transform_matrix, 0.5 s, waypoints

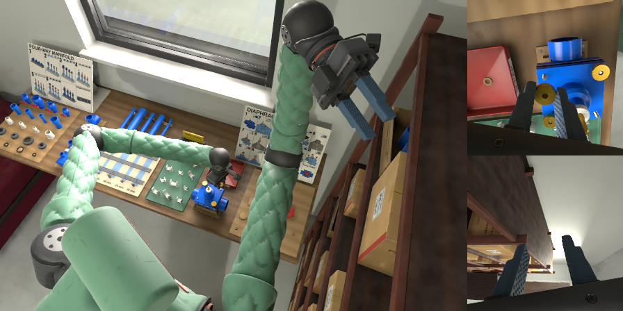R 422 -304 1091, -63 -76 -13, 4 -19 98, 40. L 661 106 159, 0 0 -100, -96 26 0, 23. Base. Camera 46 -250 1482, 49 23 -84, 44 -90 1
right matrix: 0.774 0.036 -0.633 0.422 -0.616 -0.194 -0.764 -0.304 -0.151 0.980 -0.128 1.091; gripper: 0.040
left matrix: -0.263 -0.965 -0.004 0.661 -0.965 0.263 -0.003 0.106 0.004 0.003 -1.000 0.159; gripper: 0.023
base: 0.000 0.000 0.000

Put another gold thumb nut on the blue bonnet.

right matrix: 0.774 0.036 -0.633 0.423 -0.615 -0.195 -0.764 -0.305 -0.151 0.980 -0.128 1.091
left matrix: -0.241 -0.970 -0.001 0.662 -0.970 0.241 0.004 0.107 -0.004 0.002 -1.000 0.157; gripper: 0.015
